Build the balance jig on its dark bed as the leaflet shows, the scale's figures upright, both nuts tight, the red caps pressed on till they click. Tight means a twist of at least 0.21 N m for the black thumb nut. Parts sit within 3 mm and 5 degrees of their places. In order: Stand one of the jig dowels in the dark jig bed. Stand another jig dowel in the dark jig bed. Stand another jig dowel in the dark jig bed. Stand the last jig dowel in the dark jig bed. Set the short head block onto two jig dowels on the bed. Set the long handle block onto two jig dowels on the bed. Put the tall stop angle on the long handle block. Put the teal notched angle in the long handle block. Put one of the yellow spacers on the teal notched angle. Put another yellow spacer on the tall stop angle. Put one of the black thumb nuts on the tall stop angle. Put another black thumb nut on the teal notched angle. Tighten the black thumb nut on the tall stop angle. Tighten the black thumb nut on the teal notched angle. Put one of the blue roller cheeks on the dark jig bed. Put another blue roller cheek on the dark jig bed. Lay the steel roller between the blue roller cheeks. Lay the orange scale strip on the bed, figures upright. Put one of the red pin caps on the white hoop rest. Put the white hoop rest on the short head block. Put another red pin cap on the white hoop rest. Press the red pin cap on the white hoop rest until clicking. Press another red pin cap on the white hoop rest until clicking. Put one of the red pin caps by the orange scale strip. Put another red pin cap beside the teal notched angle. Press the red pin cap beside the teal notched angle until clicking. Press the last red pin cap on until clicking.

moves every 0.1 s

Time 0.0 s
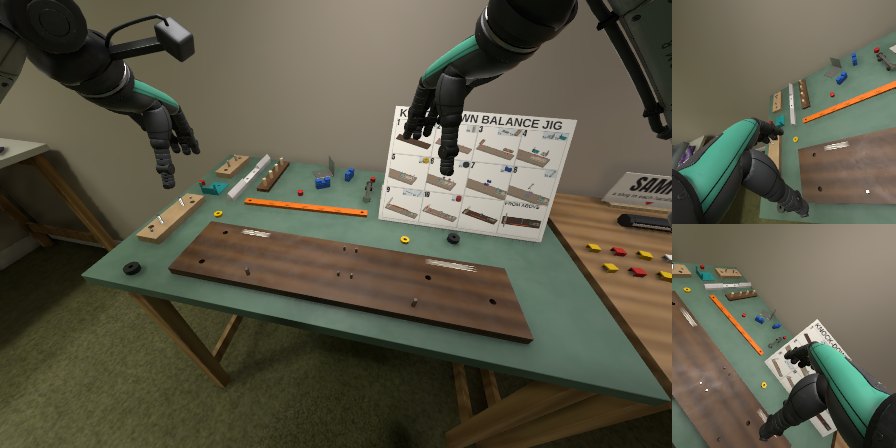C541 R532537332500600500485500599096t515488623i521606624m504606625r487607622l472604602e601541289 L435550341500600500515500401096t515512623i521394624m504394625r487393622l472396602e395554267 E491533

hold
R504501504501499498500
R509503510503499495500e509493493
R516505516505498492500e514488488
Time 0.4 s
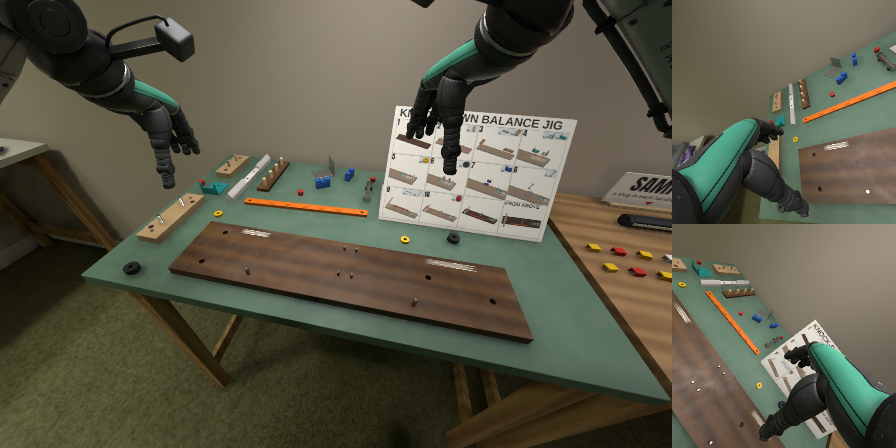C541 R534538334504600502484499599096t515488623i521606624m504606625r487607622l472604602e602540288 L435550341500600500515500401096t515512623i521394624m504394625r487393622l472396602e395554267 E491533

R521505521507497490500e515489486
R525506524508496488500e513495487
R527507525509496487500
R527508526509497487500
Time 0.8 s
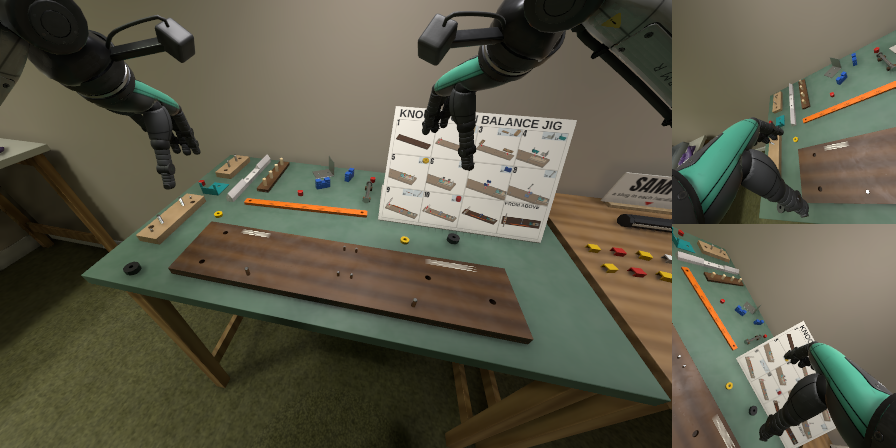C540 R544541344520597513478491597096t515488623i521606624m504606625r487607622l472604602e607537283 L435550341500600500515500401096t515512623i521394624m504394625r487393622l472396602e395555267 E491533

R527508527509497487500
R527508528509496486500
R528509527509496486500
R527508527509496486500 L500499499
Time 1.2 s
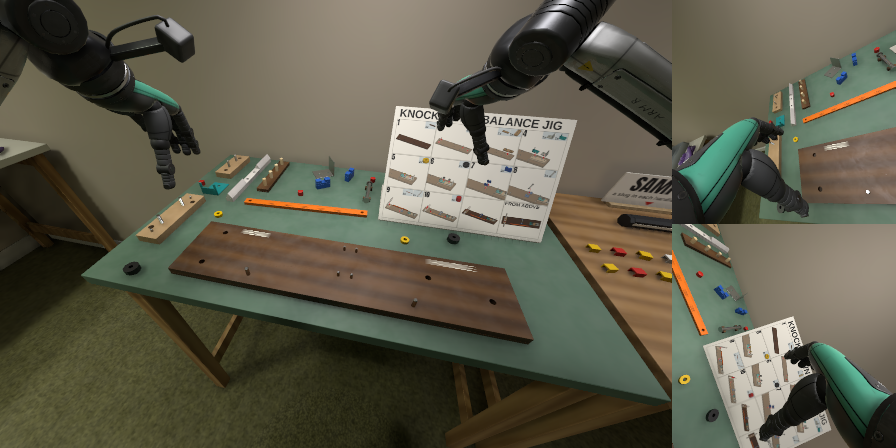C541 R556544357537589527470484594096t515488623i521606624m504606625r487607622l472604602e611539279 L435550341500600500515500401096t515512623i521394624m504394625r487393622l472396602e395555267 E491533

R527508526509496487500
R526508526509496487500
R527508526509497487500
R526508525508497487500
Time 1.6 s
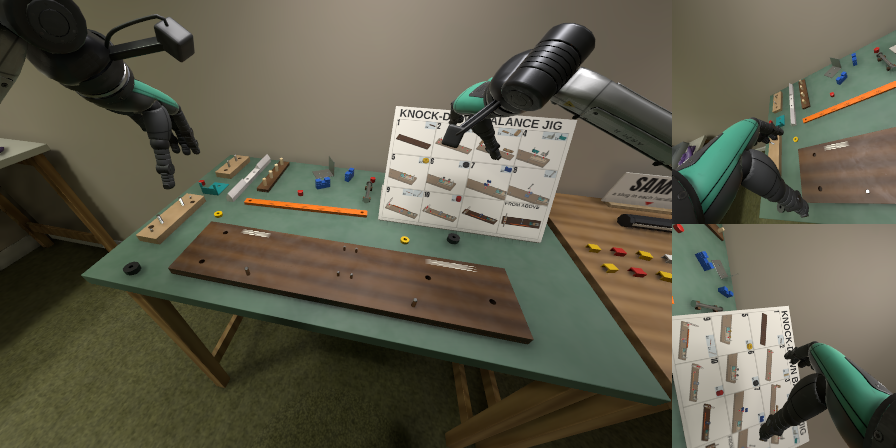C541 R570548370553574540461479590096t515488623i521606624m504606625r487607622l472604602e614541275 L435550341500600500515500401096t515512623i521394624m504394625r487393622l472396602e395554267 E491533

R523508522507497488500
R518506518506497491500
R514504514505498493500
R509502508504498496500
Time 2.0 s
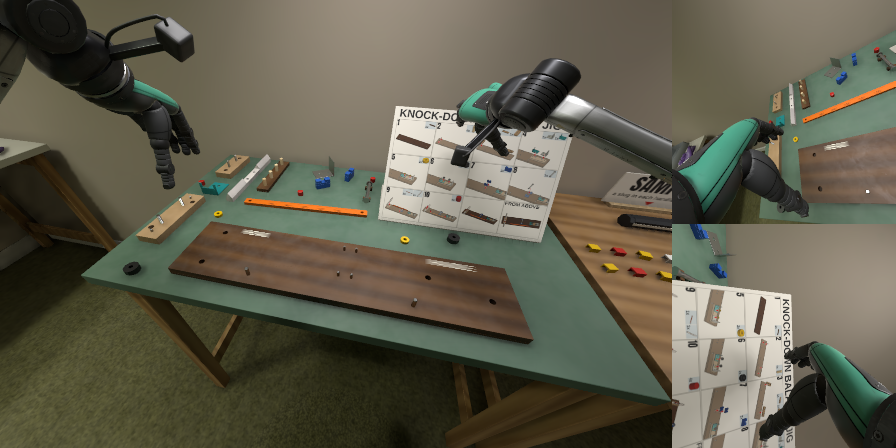C541 R577549378561564548455478587096t515488623i521606624m504606625r487607622l472604602e615542273 L435550341500600500515500401096t515512623i521394624m504394625r487393622l472396602e395554267 E491533

hold
R500500500
hold
Lm500501500r500501500
R497500497498500502500t500503501i500498501m500499500r500498500l500499501 L500500500t500497501i500501500r500502500l500501501
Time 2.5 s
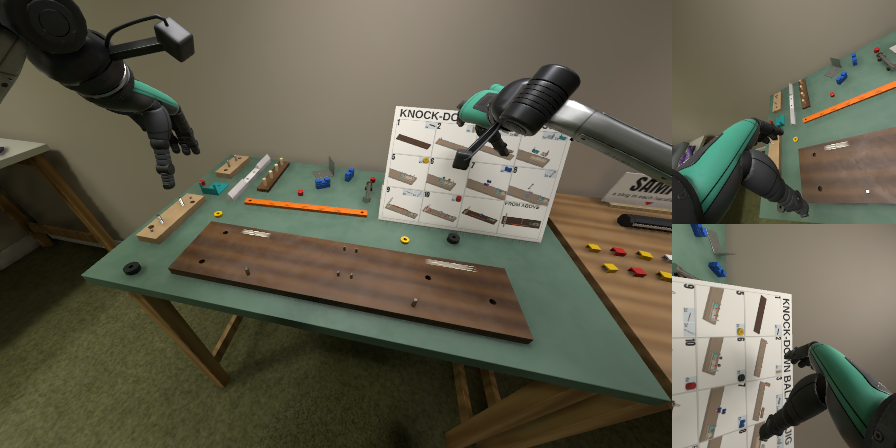C541 R578550378560563549454477586096t515488623i521606624m504606625r487607622l472604602e616542273 L435550341500600500515500401096t515512623i521394624m504394625r487394622l472396602e395554267 E491533

R492499492496500505500t500508502i500496501m500498500r500495500l500497502 L500501500t500492502i500504501m500502500r500505500l500504502
R486498486495500508500t500504501i500496501m500495500 L500502500t500496501i500505501m500505500r500505500l500503502
R481498482493500510500t500510503i500494502m500495501r500494500l500495502 L501503499t500494501i500507501m500504500r500507500l500505502
R479497480491500512500t500501500i500497500m500498500r500498500l500499501 L501503499t500487503i500511502m500505501l500504502
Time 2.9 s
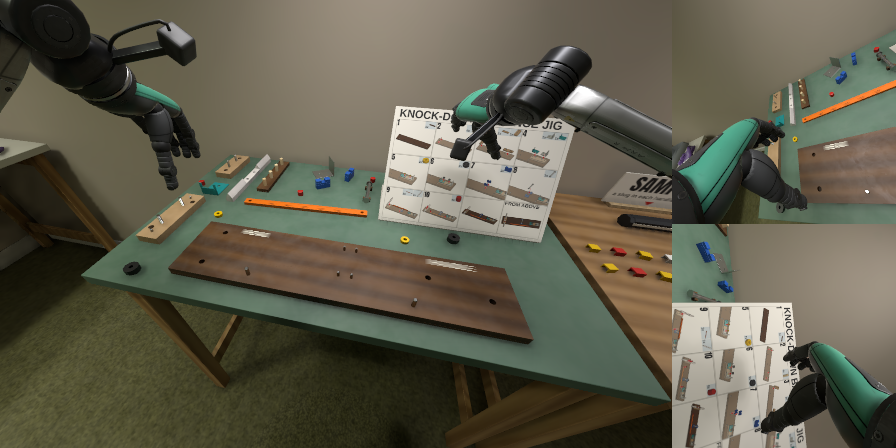C541 R571550372552574543457479588090t515496625i521600626m504601626r488600622l472599605e615542273 L436551341500600500515500401090t515505625i521402626m504399625r488401622l472401605e395555266 E491533

R478497480490499513500r500496500l500497501 L500503499t500496500i500504500m500504500r500504500l501500500
R478497480491499513500t500506501i500496501m500498500r500497500l500498501 L500503500i500503500m500505500r500505500l500502501
R477499479490499513500t500499500i500505499m500498500l500502499 L500503500t500502498i500501499m500504500r500505500l500505502
R474499478490499513500t500505499i500501498m500492500r500495500l500500501 L500503500t500496499i500503500m500508500r500505500l500507503
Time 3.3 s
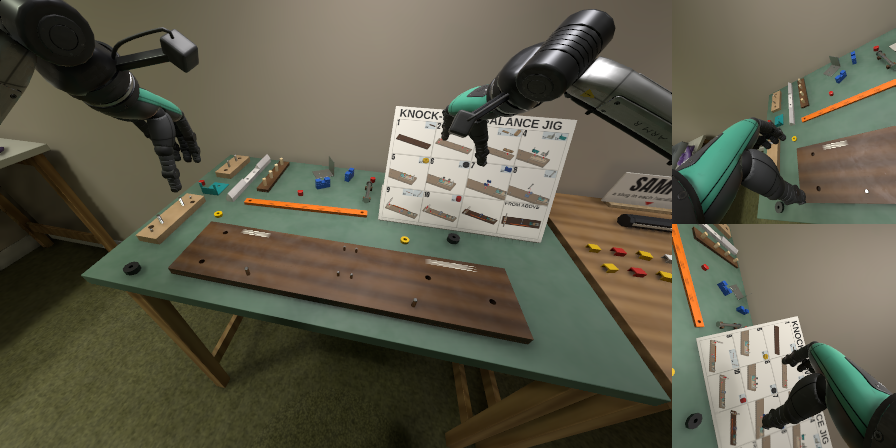C541 R562550364538586534459483589083t515499626i521595627m504600626r488597622l472598605e615541274 L436553341500600500515500401080t515500626i521406626m504403625r488406622l472403606e394556266 E491533

R472500478490498513500t500505499i500497498m500489500r500495500l501495502 L500503499t500494499i500503500m500505500r500505500l500506503
R469501479490497512500t500507499i500493499m500489500r500490500l501493503 L500503499t500491500i500504500m500509500r500505500l500508502
R467503480489496511500t500508499i500491499m500495500r500495500l500491503 L501503500t500492500m500505500r500506500l500507501
R465505481490495510500t500509500i500489500m500495500r500491500l499494501 L501503500t500491500i500508500m500510500r500505500l500505500
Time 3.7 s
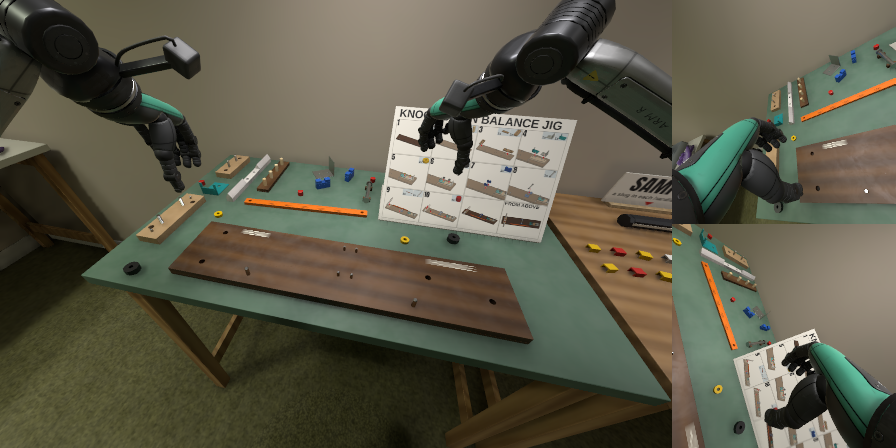C540 R549551354521595521458489590069t515505625i521590626m504589626r488588622l473590609e612541277 L436554341500600500515500401065t515492625i521411626m504412626r488412622l473415610e394557265 E491533

R463506483491494508500t500504500i500490500m500495500l499496500 L501503500t500498500i500510500m500505500r500505500l500500499
R462508484491494507500t500506500i500490500m500489500r500490500l499494499 L500503500t500495500i500511500m500509500r500505500l499503498
R462508484491494507500i500495500m500489500r500495500l499495499 L500504499t500498500i500504500m500505500r500505500l499504498
R465508485492494507500t500509500i500495500m500489500r500495500l500496498e489501512 L500503499t500492500i500505500m500505500r500510500
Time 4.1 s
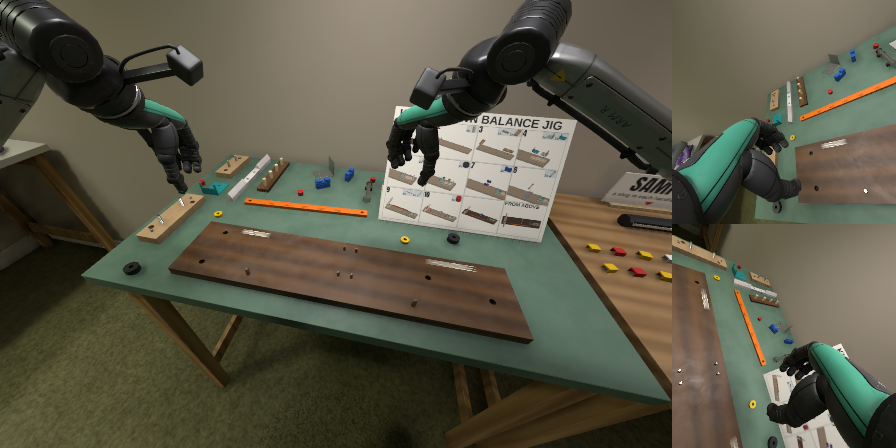C541 R530554346508599508450497586049t515513624i521578625m504578626r488579622l472579610e607542283 L436556341500600500515500401050t515486625i521422626m504422626r488419622l472421610e394557265 E491533

R469507487493494506500t500504500i500495500m500494500r500495500l500500499 L501502500t500492500i500506500m500506500r500505500
R475505489494496505500t500504500i500495500m500495500r500495500l500497500 L501502500t500496500r500505500l500505500
R481503492495497504500t500504500i500495500r500495500l500495500 Lt500495500i500505500m500505500r500505500
R488502495497498503500t500504500r500496500 Lt500493498i500504499m500502499
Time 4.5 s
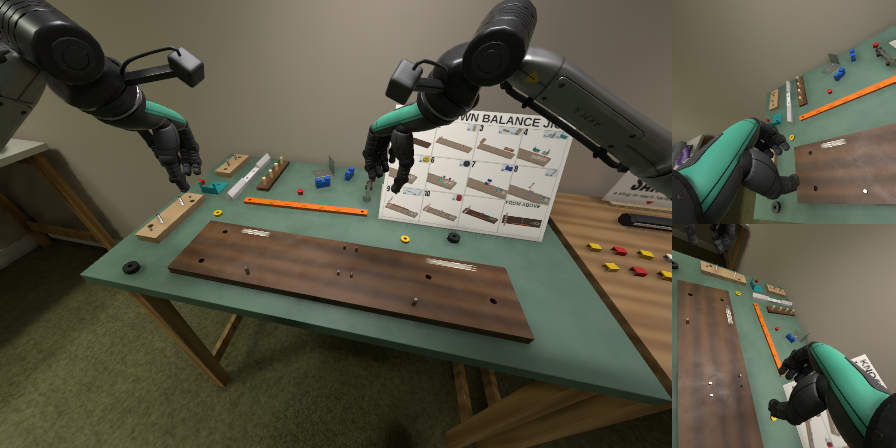C541 R520556341501600500445500583037t515519625i521572626m504571626r488574622l472575609e604542287 L436556341500600500515500401036t515479625i521428626m504428626r488427622l472426609e394558265 E491533

R495501498t500502500i500499500 Lt500487497i500507499m500503499r500503500
R499500499t500506499i500496499m500498499l500499500 L500500500t500499500i500501500m500501500
Rt500502500i501500500m500500499
Li500497500
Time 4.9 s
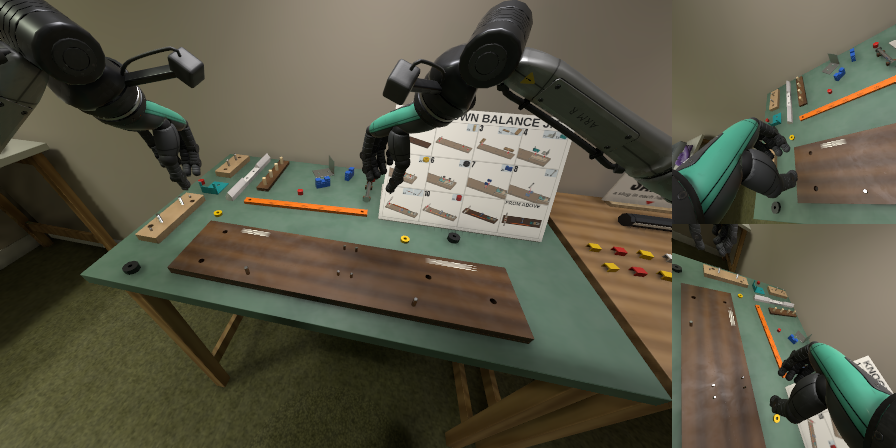C541 R519556341500600500445500583031t515523624i521569625m504570625r488572622l472574609e603543287 L436556341500600500515500401029t515474624i521431625m504429625r488429622l472426609e394558265 E491533

Ri500502500m500501500 Li500498500 E502510
E508535
E516568
E523597
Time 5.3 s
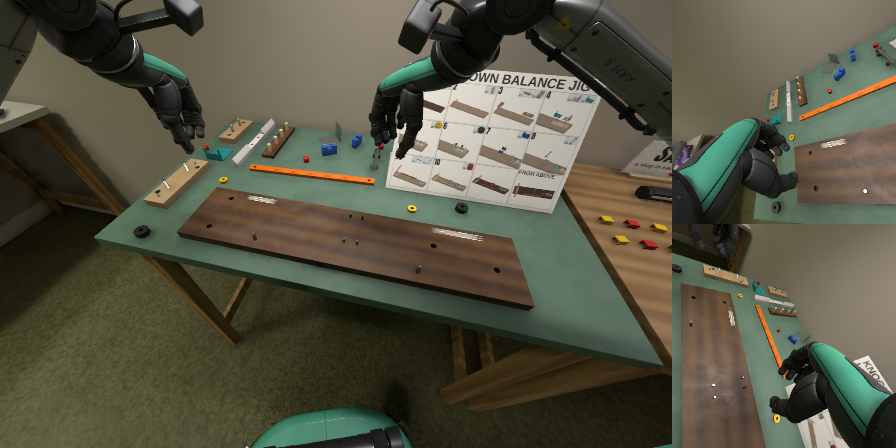C550 R524553341500600500448500585033t515523625i521571625m504571625r488571622l472574609e605539284 L440553345500600500512500401032t515477625i521429625m504429625r488429622l472426609e395554270 E494542

E527611
E525606
E519580
hold
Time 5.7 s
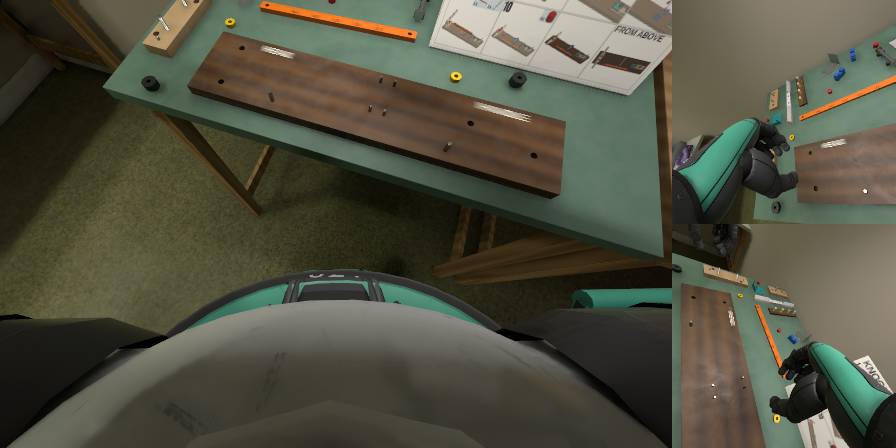C572 R534546344500600500456500590033t515523625i521571625m504571625r488571622l472574609e610532280 L451546355500600500502500400032t515477625i521429625m504429625r488429622l472426609e400547285 E499565

hold
hold
hold
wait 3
E502493
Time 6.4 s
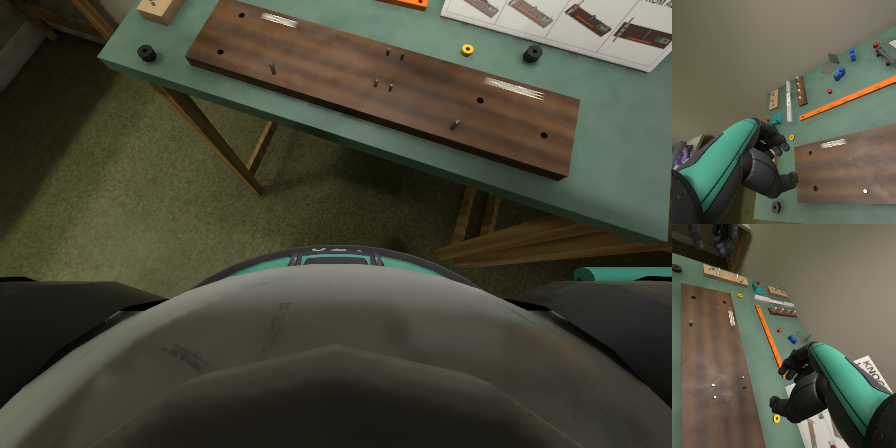C577 R536545345500600500457500591033t515523625i521571625m504571625r488571622l472574609e611531279 L453545357500600500501500400032t515477625i521429625m504429625r488429622l472426609e401546288 E500569

E507471
E514439
E521408
E524390
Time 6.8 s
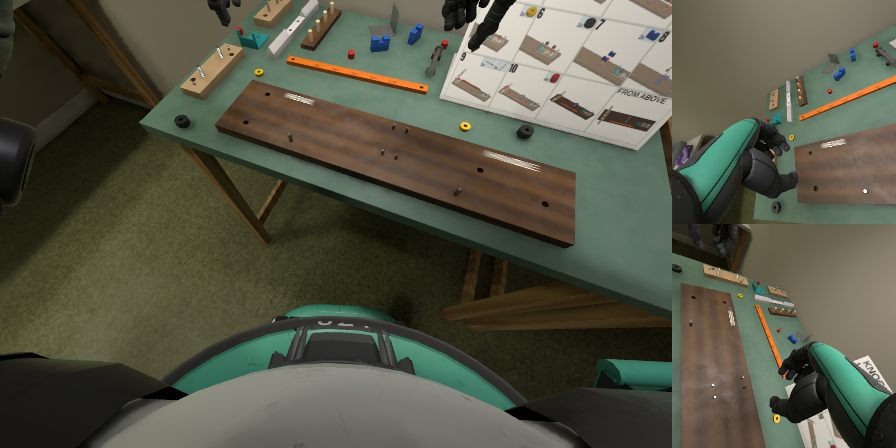C562 R542549338500600500463500593033t515523625i521571625m504571625r488571622l472574609e613535268 L461549355500600500495500400032t515477625i521429625m504429625r488429622l472426609e404550289 E503554

E524392
E519414
hold
hold
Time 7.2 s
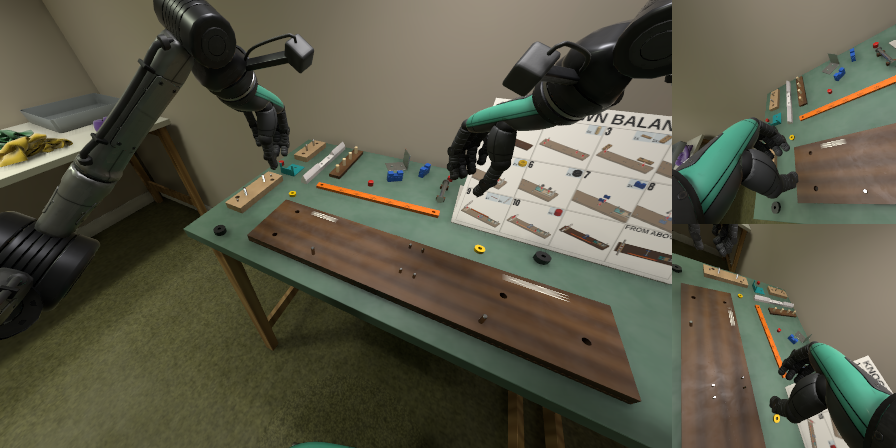C542 R550556331500600500470500595033t515523625i521571625m504571625r488571622l472574609e616542256 L470556354500600500487500401032t515477625i521429625m504429625r488429622l472426609e408557293 E508534

hold
hold
hold
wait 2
B501501499
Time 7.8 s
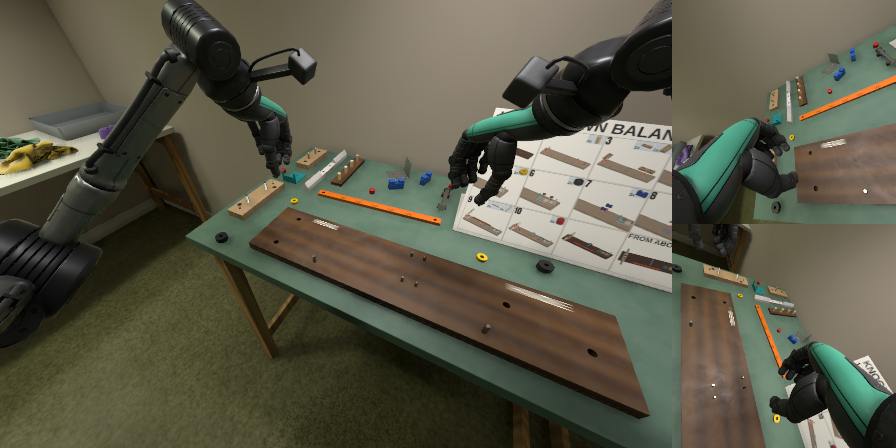C541 R551556330500600500470500595033t515523625i521571625m504571625r488571622l472574609e616543255 L471556354500600500487500401032t515477625i521429625m504429625r488429622l472426609e409558293 E508533

B504504496
B509510491
B515516485
B522522479
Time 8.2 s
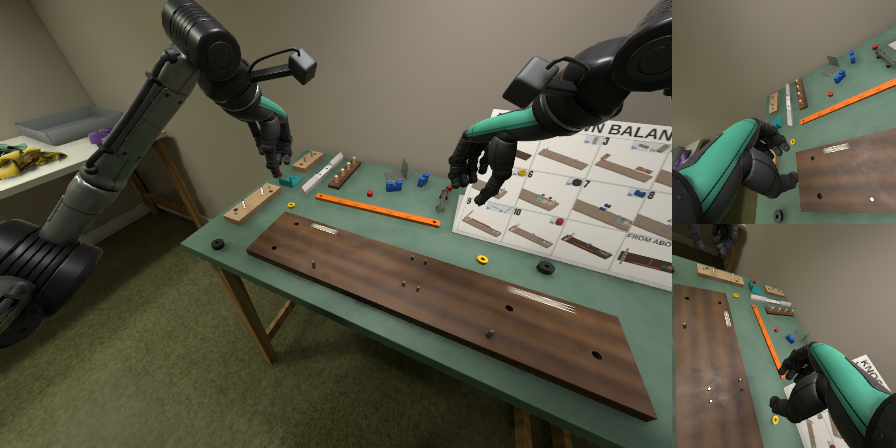C541 R551556331500600500470500595033t515523625i521571625m504571625r488571622l472574609e616543256 L471556354500600500487500401032t515477625i521429625m504429625r488429622l472426609e409558291 E508533

B527528474
B531532470
B535535466
B538538463
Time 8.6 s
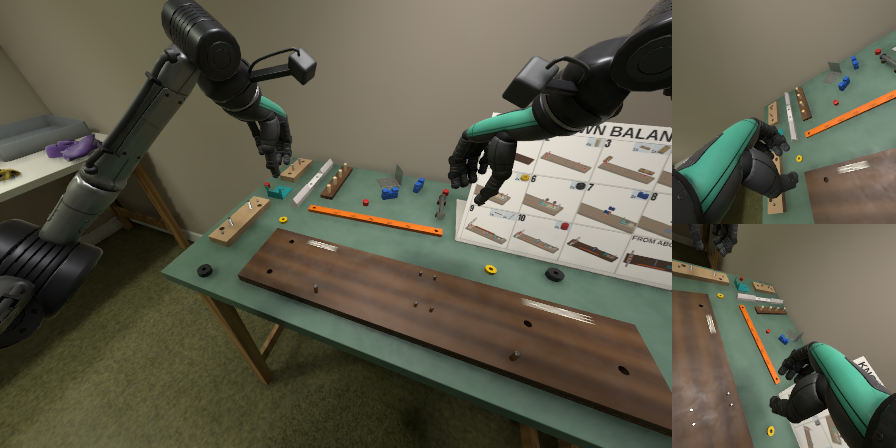C541 R551556330500600500470500595033t515523625i521571625m504571625r488571622l472574609e617543255 L471556354500600500487500401032t515477625i521429625m504429625r488429622l472426609e409558290 E508533

B540540462
B540540462
B540540462
B539539463
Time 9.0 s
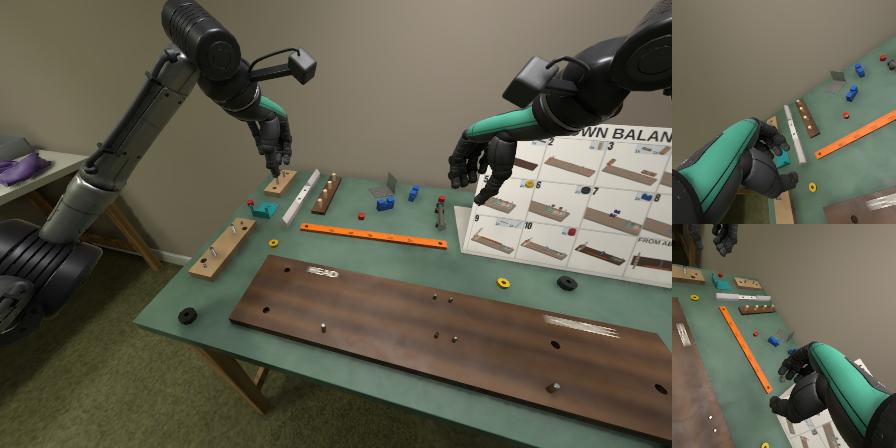C541 R551556330500600500470500595033t515523625i521571625m504571625r488571622l472574609e616543255 L471556354500600500487500401032t515477625i521429625m504429625r488429622l472426609e409557293 E508533

B536536465
B532533469
B528529473
B523524477
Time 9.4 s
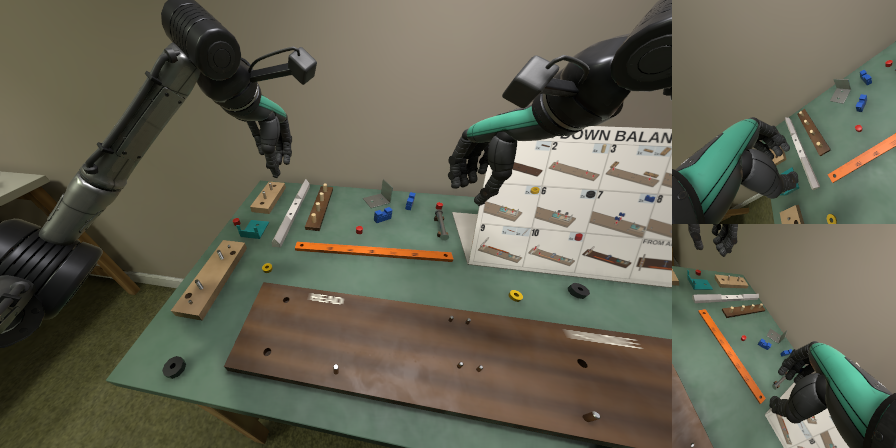C541 R551556330500600500470500595033t515523625i521571625m504571625r488571622l472574609e617543255 L471556354500600500487500401032t515477625i521429625m504429625r488429622l472426609e410557290 E508533

L501499498 B517518483
B511512489
hold
hold
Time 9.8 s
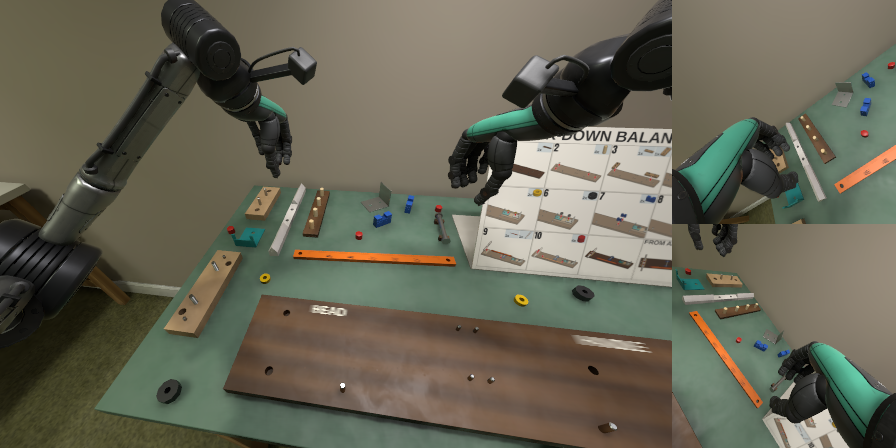C541 R551556330500600500470500595033t515523625i521571625m504571625r488571622l472574609e616543255 L471556354500600500487500401033t515477625i521429625m504429625r488429622l472426609e409557292 E508533

hold
hold
hold
hold
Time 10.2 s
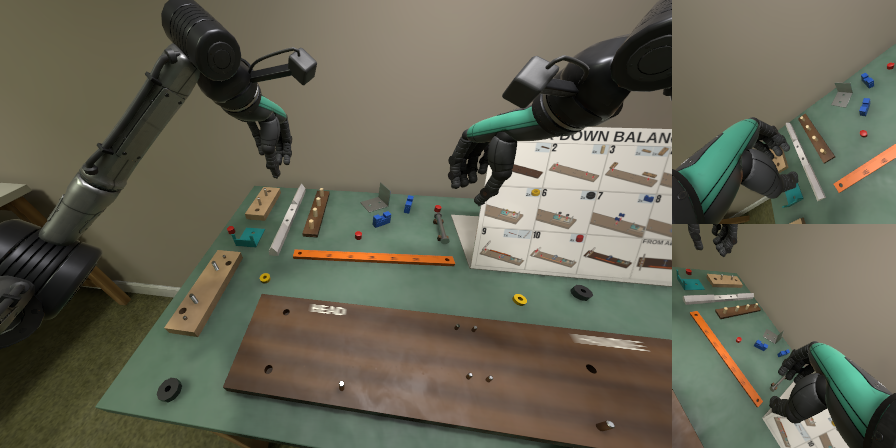C541 R551556330500600500470500595033t515523625i521571625m504571625r488571622l472574609e616543255 L471556354500600500487500401033t515477625i521429625m504429625r488429622l472426609e409558293 E508533

hold
hold
L503505506
L505511515500501500500i500501500m500501500
